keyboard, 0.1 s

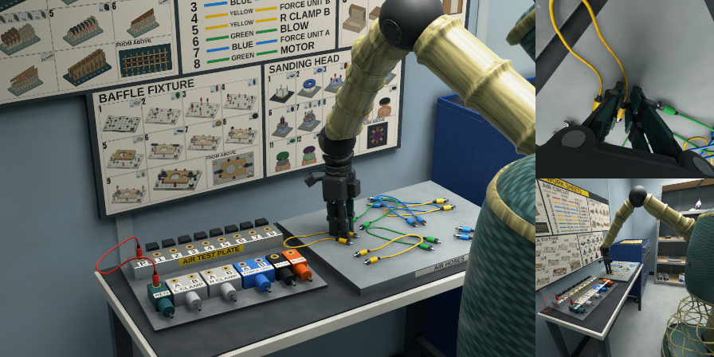R 164 889 1687, 6 100 -4, 51 0 86, 13. Base. Camera 931, -1 41 91, 100 2 0

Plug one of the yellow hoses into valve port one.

> d1 r4 w1 x13
